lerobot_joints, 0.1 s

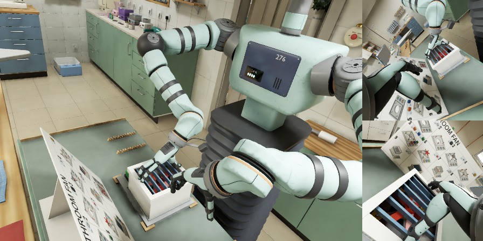R joints 81 31 -110 107 57 -84 147, 416 -58 964, 1 0 -100, 100 -9 1, 81, tips 13 -32 89, 18 110 90, 3 112 89. L joints 59 49 -51 81 125 -82 -27, 504 152 1106, 0 0 -100, -9 100 0, 81, tips 13 10 103, 18 -89 104, 3 -90 105. Torso joints 416. Base. Camera 797 367 1512, -62 -60 -51, -75 65 14
{"right_j1.pos": 80.9, "right_j2.pos": 30.5, "right_j3.pos": -109.8, "right_j4.pos": 107.1, "right_j5.pos": 56.5, "right_j6.pos": -84.0, "right_j7.pos": 147.0, "right_grip.pos": 100, "right_thumb_x.pos": 12.5, "right_thumb_y.pos": -31.6, "right_thumb_z.pos": 88.5, "right_index_x.pos": 18.1, "right_index_y.pos": 110.3, "right_index_z.pos": 89.5, "right_middle_x.pos": 3.0, "right_middle_y.pos": 111.6, "right_middle_z.pos": 89.4, "left_j1.pos": 58.9, "left_j2.pos": 48.7, "left_j3.pos": -50.7, "left_j4.pos": 80.9, "left_j5.pos": 124.9, "left_j6.pos": -82.0, "left_j7.pos": -27.1, "left_grip.pos": 100, "left_thumb_x.pos": 12.7, "left_thumb_y.pos": 10.3, "left_thumb_z.pos": 103.3, "left_index_x.pos": 17.8, "left_index_y.pos": -89.0, "left_index_z.pos": 104.3, "left_middle_x.pos": 3.4, "left_middle_y.pos": -89.5, "left_middle_z.pos": 105.3, "t1.pos": 416.2, "forward.pos": 0.0, "left.pos": 0.0, "turn_left.pos": 0.0}

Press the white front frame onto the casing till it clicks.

{"right_j1.pos": 81.1, "right_j2.pos": 30.8, "right_j3.pos": -109.6, "right_j4.pos": 107.1, "right_j5.pos": 57.1, "right_j6.pos": -83.3, "right_j7.pos": 146.2, "right_grip.pos": 100, "right_thumb_x.pos": 12.6, "right_thumb_y.pos": -31.4, "right_thumb_z.pos": 88.9, "right_index_x.pos": 18.1, "right_index_y.pos": 110.3, "right_index_z.pos": 89.5, "right_middle_x.pos": 3.2, "right_middle_y.pos": 110.3, "right_middle_z.pos": 91.2, "left_j1.pos": 59.0, "left_j2.pos": 48.5, "left_j3.pos": -50.7, "left_j4.pos": 80.5, "left_j5.pos": 125.0, "left_j6.pos": -82.1, "left_j7.pos": -27.2, "left_grip.pos": 100, "left_thumb_x.pos": 12.7, "left_thumb_y.pos": 10.3, "left_thumb_z.pos": 103.3, "left_index_x.pos": 17.8, "left_index_y.pos": -89.0, "left_index_z.pos": 104.3, "left_middle_x.pos": 3.4, "left_middle_y.pos": -89.5, "left_middle_z.pos": 105.2, "t1.pos": 415.8, "forward.pos": 0.2, "left.pos": 0.0, "turn_left.pos": 0.0}
